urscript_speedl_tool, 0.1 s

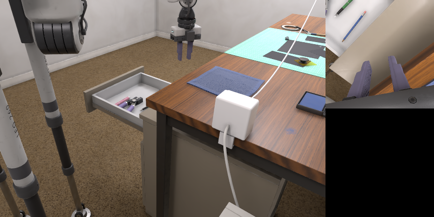R 94 373 995, 0 100 0, 93 0 37, 30. Camera 1158, 1 53 85, 100 -2 0

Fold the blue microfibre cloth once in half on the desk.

speedl(in_tool([-0.168, 0.159, -0.066, 0.01, 0.00, -0.53]), a=5)
rq_move(186)
